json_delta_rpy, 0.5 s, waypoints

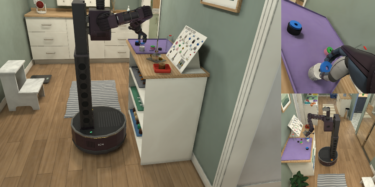R 419 157 942, 4 -1 -100, 89 46 3, 32, tips 13 17 105, 20 60 105, 5 64 105, -9 36 47, -18 35 43. Base. Camera -34 -1785 1463, 21 86 -46, 98 -21 5

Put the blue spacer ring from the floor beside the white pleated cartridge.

{"arm": {"position": {"x": 0.0, "y": 1.3, "z": -1.5}, "rotation": {"roll": 0.3, "pitch": -0.2, "yaw": 0.1}, "grip": 0.22, "thumb": {"thumb_x": 0.8, "thumb_y": 15.4, "thumb_z": -3.0}, "index": {"index_x": -1.0, "index_y": -6.5, "index_z": -1.0}, "middle": {"middle_x": 0.3, "middle_y": -7.8, "middle_z": -1.8}, "ring": {"ring_x": -0.1, "ring_y": 0.1, "ring_z": -0.4}, "little": {"little_x": 0.6, "little_y": -0.8, "little_z": 0.7}}}
